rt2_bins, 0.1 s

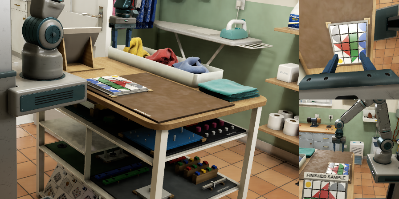R 453 -4 204, 0 0 -100, -99 13 0, 60. Base. Camera -800 -1265 523, 72 62 -30, 67 -74 8

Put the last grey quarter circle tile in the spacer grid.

1 128 128 128 128 128 128 116 128 128 128
